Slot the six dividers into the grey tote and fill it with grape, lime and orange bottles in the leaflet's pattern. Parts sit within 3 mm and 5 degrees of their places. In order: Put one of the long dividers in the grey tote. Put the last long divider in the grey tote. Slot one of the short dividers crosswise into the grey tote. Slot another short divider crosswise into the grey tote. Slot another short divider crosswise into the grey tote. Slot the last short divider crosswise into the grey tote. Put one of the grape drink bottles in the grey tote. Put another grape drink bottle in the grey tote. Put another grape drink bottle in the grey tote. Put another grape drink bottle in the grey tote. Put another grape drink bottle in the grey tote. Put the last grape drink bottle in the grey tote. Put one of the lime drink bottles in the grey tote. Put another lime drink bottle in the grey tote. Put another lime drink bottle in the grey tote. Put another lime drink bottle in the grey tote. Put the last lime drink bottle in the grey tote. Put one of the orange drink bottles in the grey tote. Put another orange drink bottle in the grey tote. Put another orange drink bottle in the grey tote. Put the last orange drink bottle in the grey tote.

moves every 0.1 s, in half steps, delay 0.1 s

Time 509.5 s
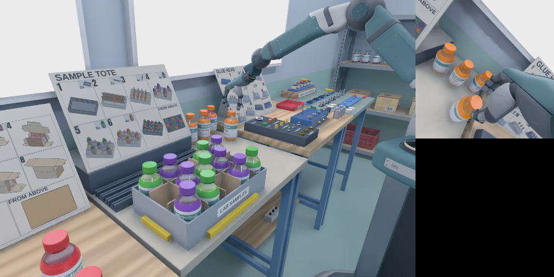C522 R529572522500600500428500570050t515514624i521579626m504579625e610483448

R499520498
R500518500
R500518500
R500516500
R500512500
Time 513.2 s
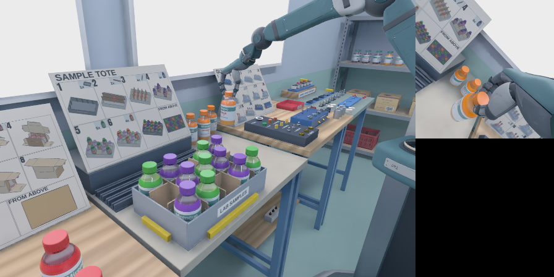C522 R522552503500600501421499561028t515525624i522568626m504568625e614474437

R476460432498488501500
R474462431500488500500
R473464429500488500500
R475468426500488500500
R474474424499486498500
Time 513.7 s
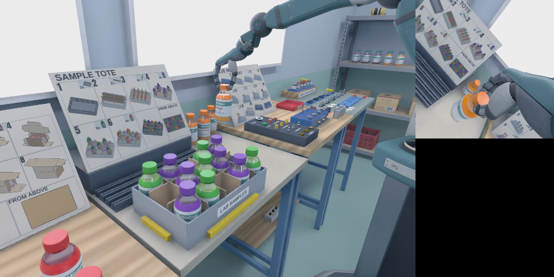C522 R516543484499600501414499551028t516525624i522568626m504568625e617470429

R471480423499486498500
R469486422500486500500
R471490421500486500500
R471492423500486500500
R471496423500486500500
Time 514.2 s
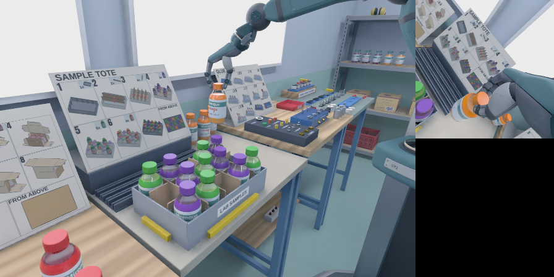C522 R509539464500600500408500539028t516525624i522568626m504568625e617468422

R471498421500486500500
R471498421500486500500
R471496421500486500500
R471498423500486500500
R471498421500486500500
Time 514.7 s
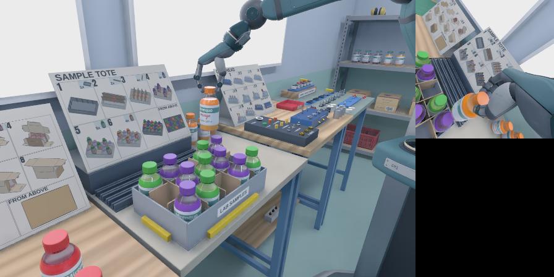C522 R502538443500600500403500526028t516525624i522568626m504568625e615468417

R471498421500486500500
R471498421500486500500
R473500421500486500500
R473496421500486500500
R473496421500486500500
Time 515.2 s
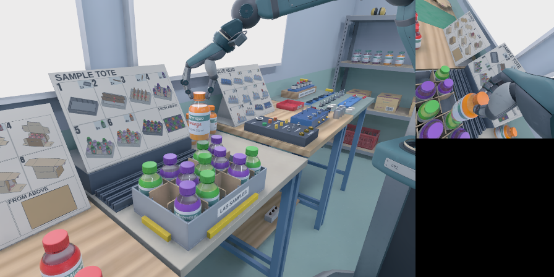C522 R494539421500600500401500511028t516525624i522568626m504568625e610471411

R473498421499486503500
R471498423499488503500
R471498423500488500500
R471498421500486500500
R471498421500486500500
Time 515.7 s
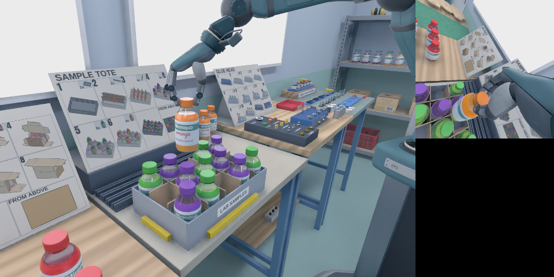C522 R487538402500600500400500499028t516525624i522568626m504568625e605474407

R473496422500488500500
R474498424498488501500
R476510430498490501500
R477520442499492503500
R486530462501494502500
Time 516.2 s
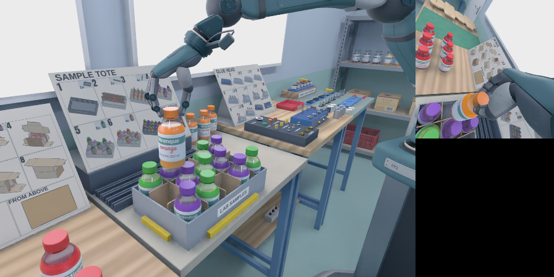C522 R480540383500600500401500489028t516525624i522568626m504568625e597480400

R493536479
R499538492
R499534498
R502530499500500500500
R502528499
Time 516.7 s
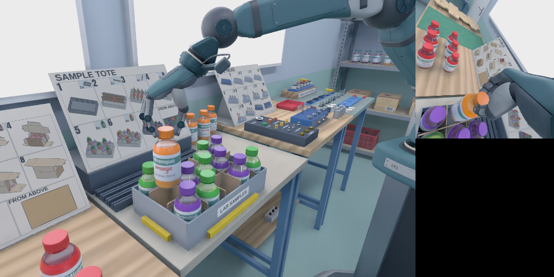C522 R479550379500600500401500486028t516525624i522568626m504568625e594483398

R502522499
R500512500
R500506500
hold
hold
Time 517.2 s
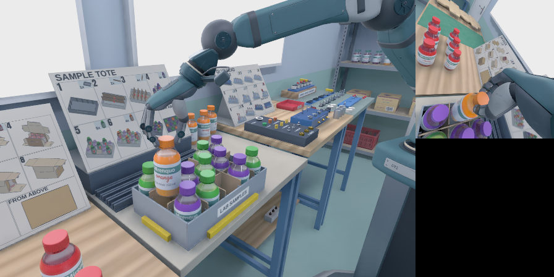C522 R479555379500600500401500486028t516525624i522568626m504568625e593484398

hold
R501498502
R499502503
R499508503
R498510501
R500508500
R500508500
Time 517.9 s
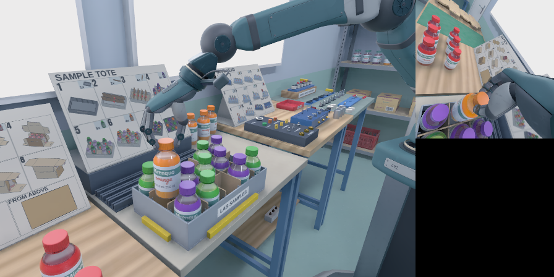C522 R478556379500600500401500486028t516525624i522568626m504568625e592485398

R501510502
R501510502
R500508500t503521494i498485495m501493497
R500508500
R502510499
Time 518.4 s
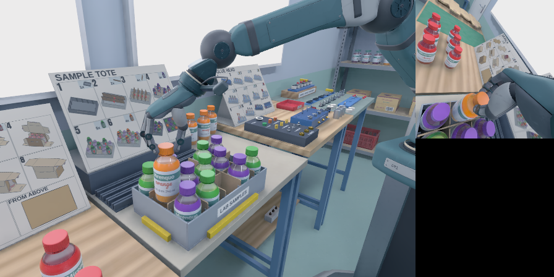C522 R478559379500600500401500486028t516525624i522568626m504568625e592485398

R503510501
R500508500
R500508500
R500508500
R503508501
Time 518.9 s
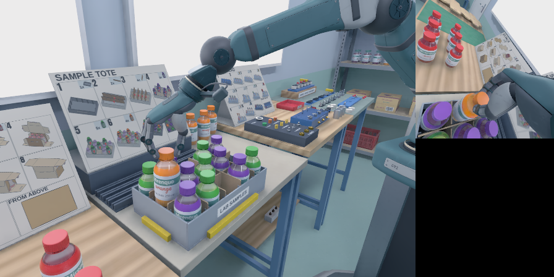C522 R478563379500600500401500486028t516525624i521568625m504567625e591486398

R503508501
R500508500
R500510500
R500510500
R500508500
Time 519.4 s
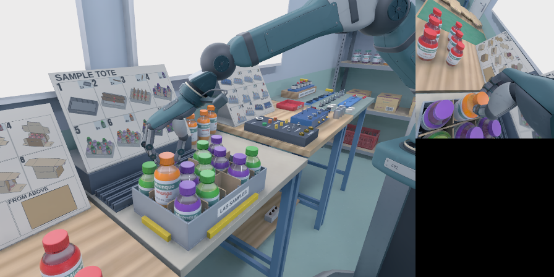C522 R478566379500600500401500486028t516525624i521568625m504567625e590487398

R502508499
R502510499
R500510500
R500510500
R501508502
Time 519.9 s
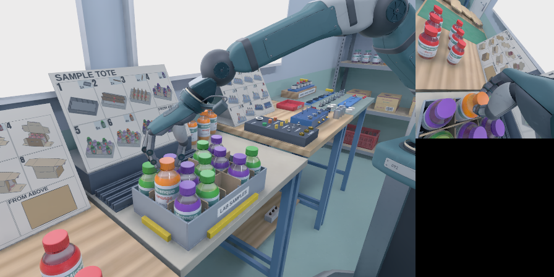C522 R478569379500600500401500486028t516525624i521568625m504567625e590488398

R501508502
R500508500t501521494m501494498
R500510500
R502508499
R502508499
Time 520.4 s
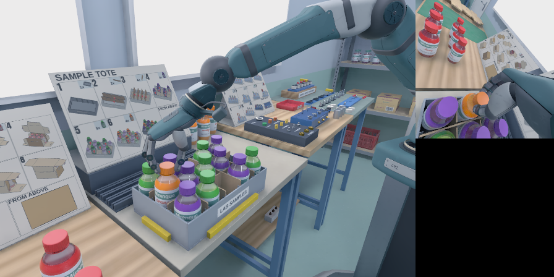C522 R478572379500600500401500486028t516525624i521567625m505567625e589489398

R500508500
R500510500
R501510502
R501510502
R500508500
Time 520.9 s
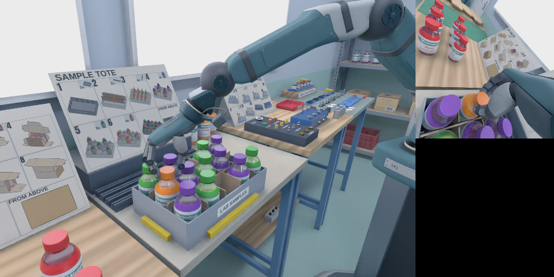C522 R478575379500600500401500486028t516525624i521567625m505567625e588489398

R500506500
R502504499
R502502499
R500502500
R500502500
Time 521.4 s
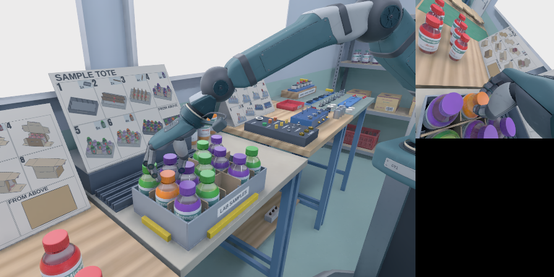C522 R479577379500600500401500486028t516525624i521567625m505567625e587490398

R500502500
R500506500
R501506502
R500498500
R500498500
hold
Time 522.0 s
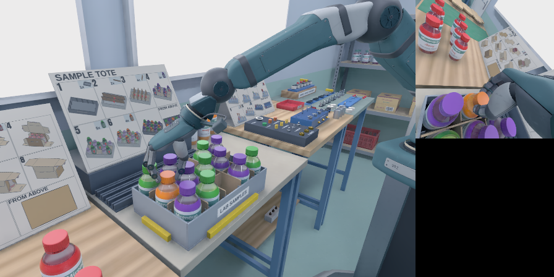C522 R479577379500600500401500486028t516525624i521567625m505567625e587490397

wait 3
R501500502t500513497i499491498m500496499
Rt500502500i500498500m500499500
Rt500498500i500502500m500502500
Rt500497500i500504500m500504500
Rt500493500i500508500m500508500
Rt500490500i500511500m500510500
Rt500493500i500507500
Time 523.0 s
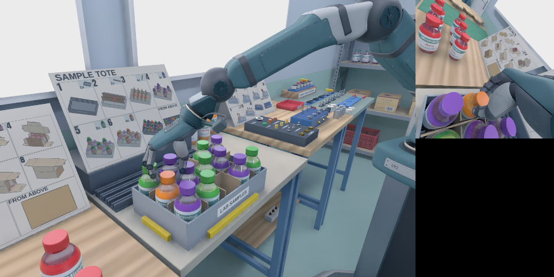C522 R479577379500600500401500486037t516520625i522573626m504572625e587490398

Rt499497500
Rm500501500
hold
Rt500501500
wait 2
R500496500
R500490500
R500480500
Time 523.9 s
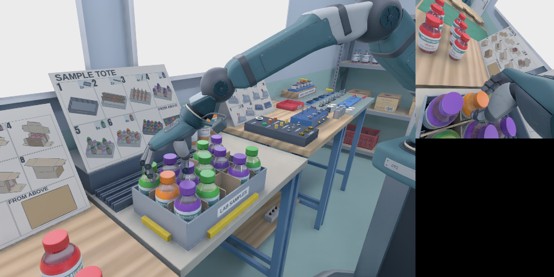C522 R479577379500600500401500486050t515514625i522580626m504580625e587490398

R500472500
R502462499
R501454504
R504448518500502500500
R509452535500506500500
